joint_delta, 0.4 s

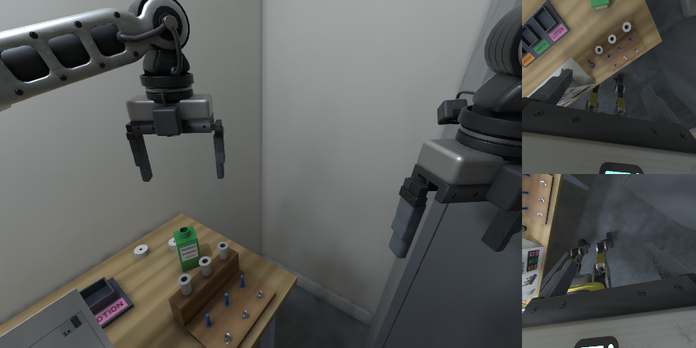R joints 117 64 -87 124 -65 106 -117, 321 -245 362, 0 0 -100, 0 -100 0, 110. L joints 108 21 -85 73 -76 105 -125, 494 92 380, 0 0 -100, 0 -100 0, 110. Torso joints 483. Base. Head -5 28. Camera 132 -8 564, 88 -7 -47, -8 -100 0

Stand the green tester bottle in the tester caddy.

R502502501504502501502500 L501502501506501500504500 B572500500
